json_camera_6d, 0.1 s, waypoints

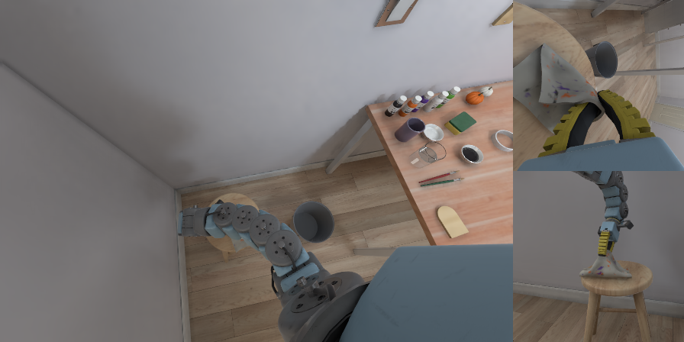R -60 237 921, 74 16 65, 66 -34 -67, 0. Base. Camera 1481, 0 -36 -93
{"arm": {"position": [-0.060, 0.237, 0.921], "rotation": [-0.113, -0.926, 0.361, 0.663, -0.341, -0.666], "gripper": 0.000}, "base": [0.000, 0.000, 0.000]}

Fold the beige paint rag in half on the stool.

{"arm": {"position": [-0.061, 0.236, 0.922], "rotation": [-0.113, -0.925, 0.364, 0.668, -0.342, -0.661], "gripper": 0.000}, "base": [0.000, 0.000, 0.000]}
